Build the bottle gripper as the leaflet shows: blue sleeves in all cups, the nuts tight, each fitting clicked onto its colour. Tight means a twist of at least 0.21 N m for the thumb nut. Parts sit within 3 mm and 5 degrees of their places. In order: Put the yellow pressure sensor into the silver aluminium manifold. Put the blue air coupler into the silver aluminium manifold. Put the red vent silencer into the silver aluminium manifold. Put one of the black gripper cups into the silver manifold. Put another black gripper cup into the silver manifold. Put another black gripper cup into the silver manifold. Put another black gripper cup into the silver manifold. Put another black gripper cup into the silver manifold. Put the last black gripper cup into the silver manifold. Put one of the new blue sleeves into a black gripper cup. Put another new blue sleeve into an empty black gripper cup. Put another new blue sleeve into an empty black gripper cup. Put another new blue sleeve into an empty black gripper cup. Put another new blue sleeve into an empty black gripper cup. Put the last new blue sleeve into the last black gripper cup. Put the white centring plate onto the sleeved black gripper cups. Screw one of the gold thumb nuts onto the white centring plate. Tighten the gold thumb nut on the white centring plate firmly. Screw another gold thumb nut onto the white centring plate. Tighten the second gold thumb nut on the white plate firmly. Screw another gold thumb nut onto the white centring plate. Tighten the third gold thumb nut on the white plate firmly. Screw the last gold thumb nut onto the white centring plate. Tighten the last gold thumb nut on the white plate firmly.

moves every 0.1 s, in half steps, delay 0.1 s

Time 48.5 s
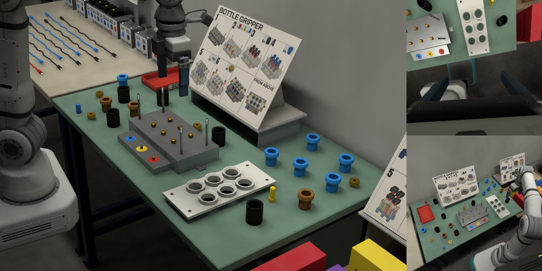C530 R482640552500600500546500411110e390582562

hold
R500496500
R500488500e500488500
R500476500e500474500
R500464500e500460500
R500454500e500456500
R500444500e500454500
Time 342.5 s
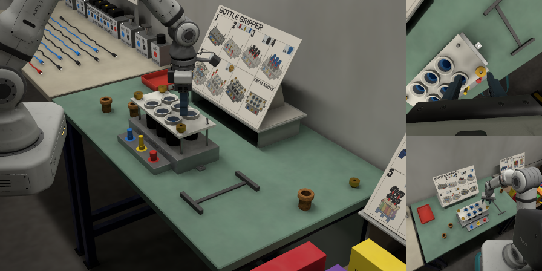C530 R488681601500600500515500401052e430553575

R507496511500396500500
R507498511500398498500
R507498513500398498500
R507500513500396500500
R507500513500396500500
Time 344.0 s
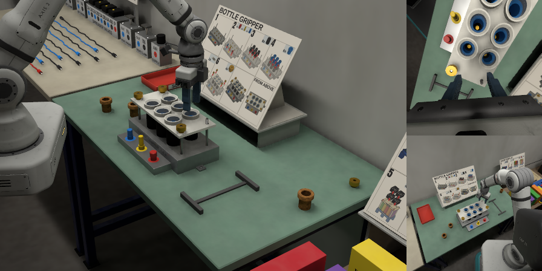C530 R492683610500600500527500596052e434558580

R500512502500418498500
R500506500500450500500
R500502500500480500500
hold
hold
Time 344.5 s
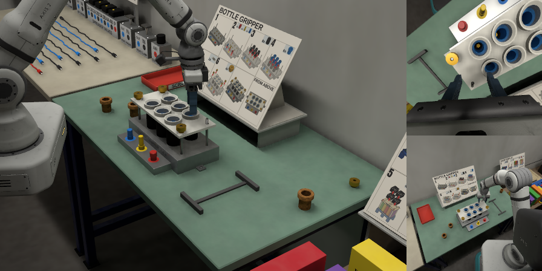C530 R492684610500600500488500599052e435558580

hold
B503500500
B511500500
B521500500
B525500501
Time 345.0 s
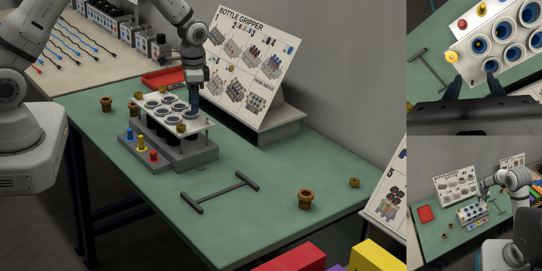C530 R496684610500600500488500599052e439558581

B522500501
B513500501
B509500495
B512500484
B521499467
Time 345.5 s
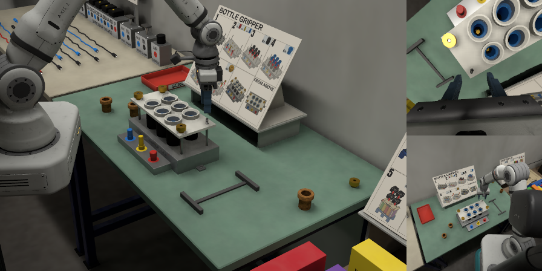C530 R504684610501600500488500599052e447558581

R507502496 B529499449
B536498433
R502500498 B541497419
B545495410
B545494405
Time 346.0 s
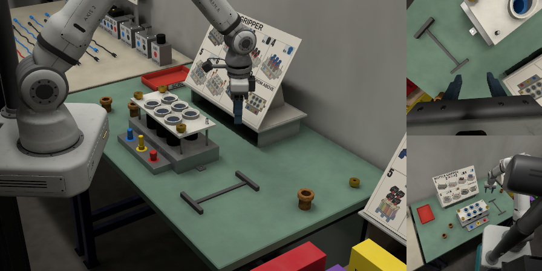C530 R532684587500600500505500600052e470558569

B544492405
B543489419
B537489434
B529487450
B521484474
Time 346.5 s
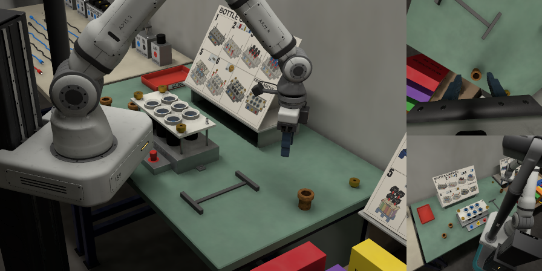C530 R557684546500600500533500595052e492558546

R497498503 B512481497
hold
hold
hold
R500500500
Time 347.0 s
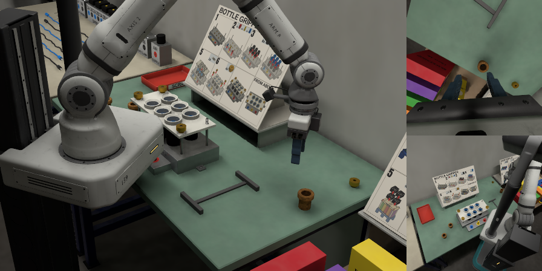C530 R560684543500600500534500594052e495558544

hold
hold
hold
hold
hold
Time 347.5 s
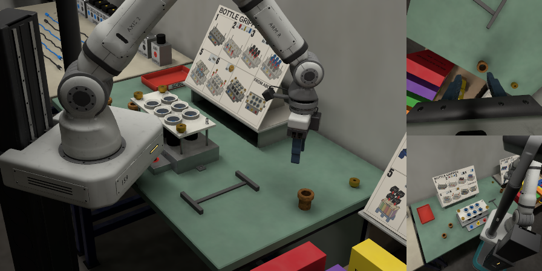C530 R560684544500600500534500594052e495558544

hold
R508494506500512500500 B500500500
R521492512500526500500
R545506527500550500500
R562524539500570500500
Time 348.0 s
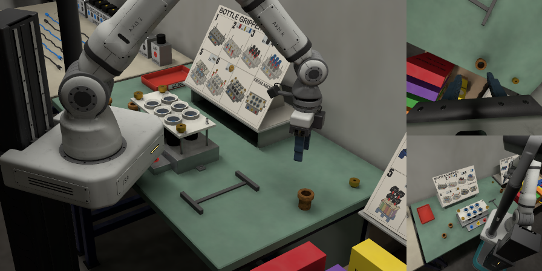C530 R565684546500600500550500587052e498560545

R577540548500582500500
R581550549500588500500
R581554547500590500500
R579554548500592498500
R581556547502592498500
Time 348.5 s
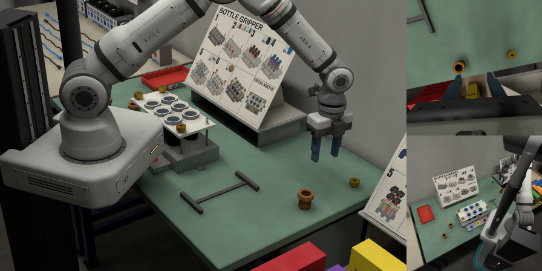C530 R584696559499600499596501528052e513578552

R581556547502590498500
R579558548500590500500
R576560546500590500500
R567568542500588498500
R557568534500582498500
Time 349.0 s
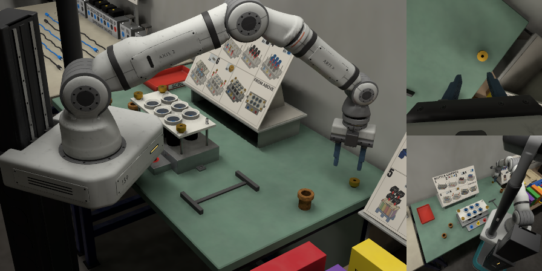C530 R604711571499600500588501452052e526604558

R535556521502562498500
R519540510502540498500
R505520503500520498500
hold
hold
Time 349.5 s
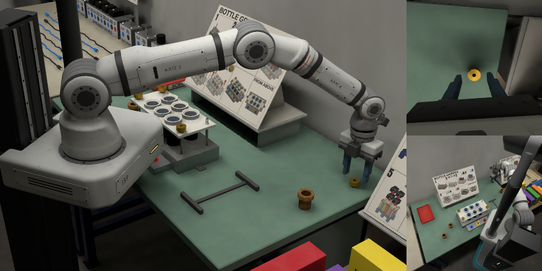C530 R609721574500600499567500426052e529616560

hold
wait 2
R500510500502498500490
R500520500
R500528500500498500500
R500526500
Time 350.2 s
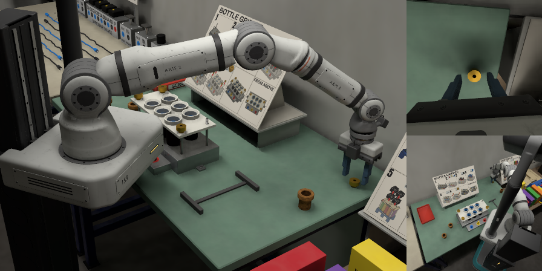C530 R609723574500600500568500426048e529618560

R500516500
R500506500
hold
R500500500500500500460
R500500500500500500460
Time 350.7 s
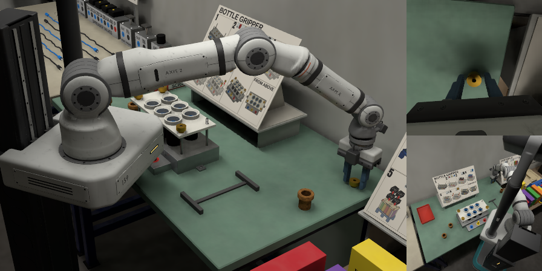C530 R609726574500600500568500427038e530620560

R500500500500500500467
hold
R500494500
R500474500
R500452500
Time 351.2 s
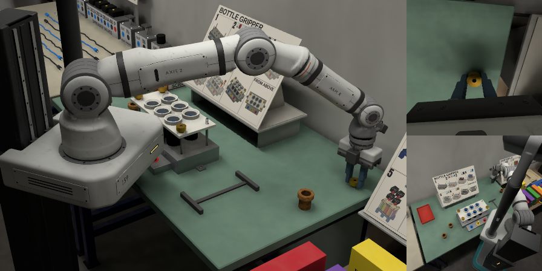C530 R609725574500600500568500427029e529619560

R498438500
R498440500
R500460500
hold
hold
